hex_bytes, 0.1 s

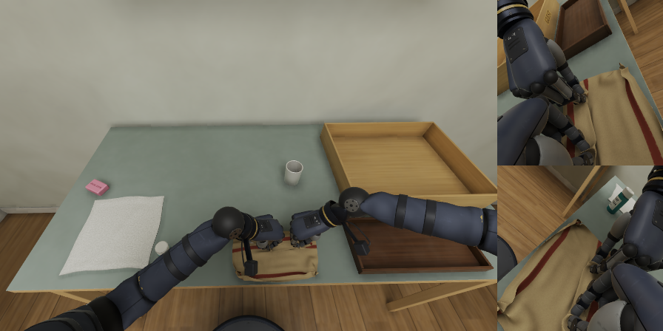R 156 642 248, 0 100 -1, -99 0 -10, 0, tips 16 42 122, 18 55 124, 6 45 63, -10 43 56, -22 42 50. L 62 639 241, 2 100 1, -94 2 -33, 0, tips 16 -40 123, 18 -54 124, 7 -45 63, -10 -43 56, -22 -42 51. Base. Head 0 49. Camera 674, 0 75 66, 100 0 0

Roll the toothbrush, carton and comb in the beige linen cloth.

801801821800800800FFF80080080080080080080080080080080080080080080080480E81F800800800FF3800800800800800800800800800800800800800800800800800800800800
